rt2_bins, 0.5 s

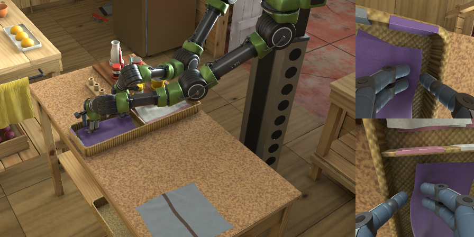R 651 -14 49, 10 4 -99, -27 96 1, 18, tips 0 -18 146, 12 17 146, -12 17 146. L 807 24 41, 23 -27 -94, 26 -91 32, 14, tips 0 15 145, 12 -15 146, -12 -16 146. Base. Camera 986 1447 1183, -31 -73 -61, -93 36 3

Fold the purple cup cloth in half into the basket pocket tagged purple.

0 129 123 139 128 128 128 206 128 125 128 128 131 128 128 131 128 129 120 134 120 124 128 255 128 120 125 128 135 126 128 136 126 128 128 128
